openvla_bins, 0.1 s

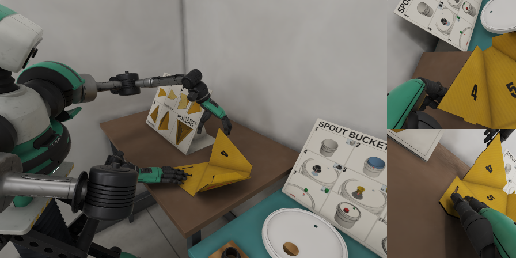R -122 231 892, 32 80 51, 90 -42 9, 30, tips 56 104 74, 27 144 96, 4 155 100, -17 145 97, -40 122 85. L 74 16 890, -11 87 49, -98 -17 8, 86, tips 15 4 124, 21 -97 125, 4 -97 125, -12 -97 122, -28 -98 106. Base. Camera 1392, -4 -88 -46

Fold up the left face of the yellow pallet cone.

128 128 128 128 128 128 40 128 128 128 128 128 128 129 128 129 128 128 128 128 128 128 121 132 123 127 143 128 228 128 128 128 128 128 128 128 128 128 128 128 128 128 128 128 128 128 128
